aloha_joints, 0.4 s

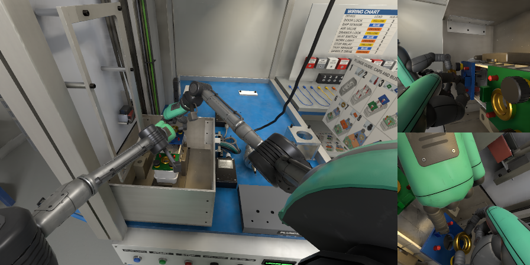R joints 49 33 -20 59 61 -69 -59, 638 -333 990, 19 -14 -97, 63 78 1, 18, tips 18 24 107, 18 69 108, 6 45 63, -10 43 56, -22 42 51. L joints 73 -22 -92 35 32 -35 0, 602 -242 985, 66 19 -73, -31 95 -4, 0, tips 33 -78 95, 29 -110 122, 5 -40 64, -10 -37 59, -22 -38 54. Torso joints 364. Base. Head -36 36. Camera 82 -50 1436, 65 -47 -60, -58 -81 2
[1.274, -0.389, -1.611, 0.611, 0.558, -0.604, -0.002, 0.00, 0.033, -0.078, 0.095, 0.029, -0.110, 0.122, 0.005, -0.040, 0.064, -0.010, -0.037, 0.059, -0.022, -0.038, 0.054, 0.860, 0.570, -0.353, 1.035, 1.060, -1.210, -1.030, 0.19, 0.018, 0.024, 0.107, 0.018, 0.069, 0.108, 0.006, 0.045, 0.063, -0.010, 0.043, 0.056, -0.022, 0.042, 0.051, 0.364, 0.000, 0.000, 0.000, -0.621, 0.620]

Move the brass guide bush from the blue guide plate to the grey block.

[1.268, -0.411, -1.617, 0.568, 0.601, -0.615, -0.066, 0.00, 0.033, -0.078, 0.095, 0.038, -0.100, 0.124, 0.005, -0.040, 0.064, -0.009, -0.038, 0.060, -0.022, -0.038, 0.054, 0.701, 0.725, -0.236, 1.291, 1.159, -1.320, -0.905, 0.03, 0.018, 0.035, 0.102, 0.019, 0.056, 0.103, 0.006, 0.045, 0.063, -0.010, 0.043, 0.056, -0.021, 0.041, 0.051, 0.363, 0.000, 0.000, 0.000, -0.621, 0.620]
